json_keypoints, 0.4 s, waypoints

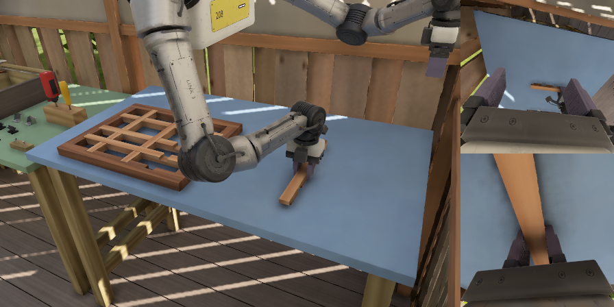R 312 -16 869, 0 0 -100, 100 -1 0, 27. L 583 188 1147, 0 0 -100, 0 -100 0, 94. Camera 559 -871 1465, -42 74 -52, 88 47 -5
{"right": {"points": [311.5, -16.5, 989.0, 288.1, -16.1, 869.0, 335.3, -16.4, 869.1]}, "left": {"points": [583.1, 188.0, 1266.8, 583.0, 131.0, 1146.8, 583.0, 245.0, 1146.8]}}

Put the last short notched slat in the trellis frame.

{"right": {"points": [312.1, -16.8, 1008.6, 302.3, -16.5, 888.6, 322.3, -16.6, 888.6]}, "left": {"points": [583.1, 188.0, 1266.9, 583.1, 131.0, 1146.9, 583.1, 245.0, 1146.9]}}
